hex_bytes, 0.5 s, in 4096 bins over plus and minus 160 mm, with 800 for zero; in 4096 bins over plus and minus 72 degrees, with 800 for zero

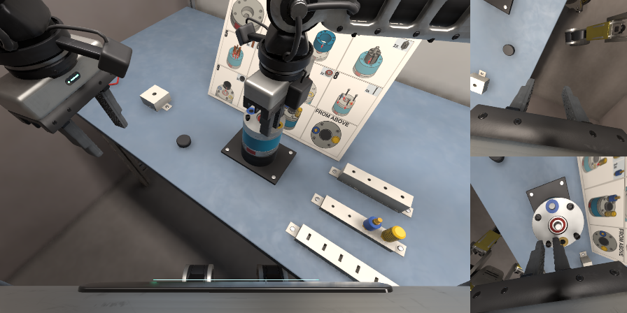R 66 300 263, 0 100 0, 66 0 75, 16. L -199 253 204, 0 100 0, -36 0 -93, 50. Base. Head 0 57. Camera 447, 0 84 54, 100 0 0

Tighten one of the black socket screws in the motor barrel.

7FF8017FF7FB80244BDAA8008008008008008008B6800800800800800
